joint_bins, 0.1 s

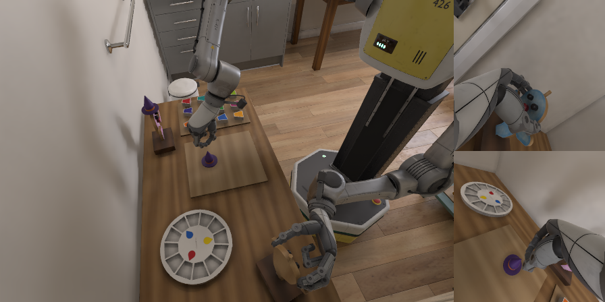R joints 94 51 -113 85 -114 35 -109, 709 -188 105, 0 0 -100, 100 8 0, 0, tips 19 45 122, 20 56 124, 7 49 67, -12 47 60. L joints 16 8 -19 82 -74 -55 172, 731 249 145, 100 -7 -3, -8 -100 -4, 72, tips 11 -6 134, 26 -94 135, 8 -96 135, -11 -46 60. Torso joints 744. Camera 886 307 689, -29 -57 -77, -85 52 -7

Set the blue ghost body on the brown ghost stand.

128 128 128 128 128 128 128 0 128 128 128 128 128 128 128 128 128 128 128 128 127 125 132 127 125 132 128 142 128 128 128 128 128 128 128 128 128 128 128 128 128
